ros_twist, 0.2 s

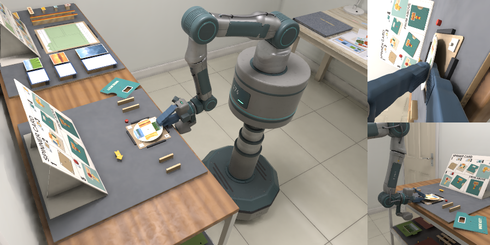R 596 45 34, 98 12 -18, -18 -2 -98, 1. Base. Camera 940 913 933, -35 -64 -68, -91 42 7

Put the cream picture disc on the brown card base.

twist: {linear: {x: -0.004, y: -0.001, z: -0.010}, angular: {x: 0.00, y: 0.00, z: 0.00}}
gripper: {position: 0.000}
cmd_vel: {linear: {x: 0.000, y: 0.000}, angular: {z: 0.00}}
